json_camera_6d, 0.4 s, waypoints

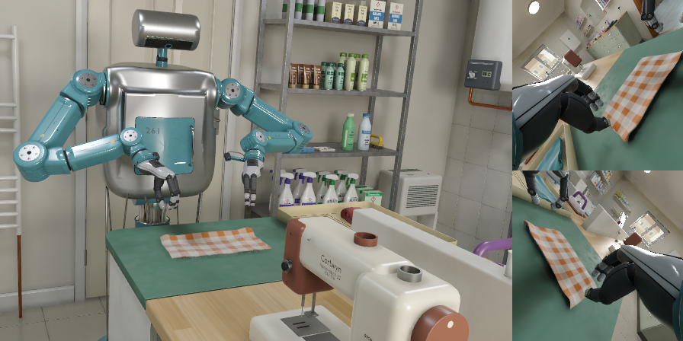R -255 98 1559, 13 99 3, 77 -8 -64, 26, tips 15 26 124, 21 67 125, 4 67 125. L -23 96 1652, -4 100 -6, -7 6 100, 26, tips 15 -26 125, 21 -68 125, 5 -67 125. Base. Camera 1417, 7 -97 -21
{"right": {"position": [-0.255, 0.098, 1.559], "rotation": [0.629, -0.102, 0.771, 0.767, -0.081, -0.636], "gripper": 0.026, "thumb": [0.015, 0.026, 0.124], "index": [0.021, 0.067, 0.125], "middle": [0.004, 0.067, 0.125]}, "left": {"position": [-0.023, 0.096, 1.652], "rotation": [-0.997, -0.040, -0.068, -0.071, 0.055, 0.996], "gripper": 0.026, "thumb": [0.015, -0.026, 0.125], "index": [0.021, -0.068, 0.125], "middle": [0.005, -0.067, 0.125]}, "base": [0.000, 0.000, 0.000]}

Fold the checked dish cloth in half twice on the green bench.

{"right": {"position": [-0.242, 0.096, 1.549], "rotation": [0.262, -0.168, 0.950, 0.965, 0.011, -0.264], "gripper": 0.026, "thumb": [0.015, 0.026, 0.124], "index": [0.021, 0.067, 0.125], "middle": [0.004, 0.067, 0.125]}, "left": {"position": [-0.012, 0.101, 1.611], "rotation": [-0.938, -0.126, 0.323, 0.333, -0.071, 0.940], "gripper": 0.027, "thumb": [0.015, -0.026, 0.124], "index": [0.021, -0.067, 0.125], "middle": [0.004, -0.068, 0.125]}, "base": [0.000, 0.000, 0.000]}
